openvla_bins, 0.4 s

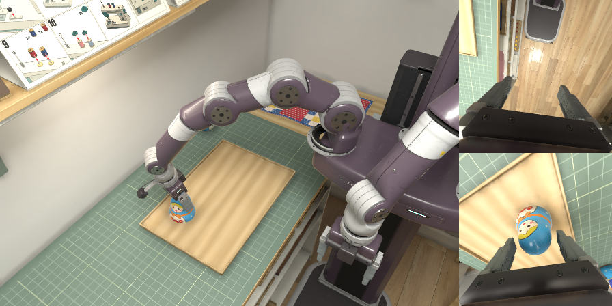R -162 150 1273, 20 58 79, -66 -52 54, 83. L 253 247 857, 0 72 69, 84 38 -39, 94. Base. Camera 1071, 0 -72 -69

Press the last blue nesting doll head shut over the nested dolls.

128 137 135 128 128 128 225 128 128 128 128 128 128 255 128 128 128
